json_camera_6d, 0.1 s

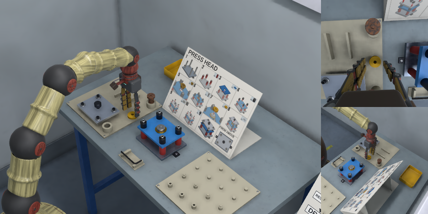R -123 9 2182, 1 76 65, 64 49 -59, 59. Base. Camera 1470, -1 -76 -65
{"arm": {"position": [-0.123, 0.009, 2.182], "rotation": [0.769, -0.420, 0.482, 0.639, 0.495, -0.589], "gripper": 0.059}, "base": [0.000, 0.000, 0.000]}

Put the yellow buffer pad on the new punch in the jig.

{"arm": {"position": [-0.123, 0.013, 2.185], "rotation": [0.769, -0.420, 0.482, 0.639, 0.494, -0.589], "gripper": 0.059}, "base": [0.000, 0.000, 0.000]}
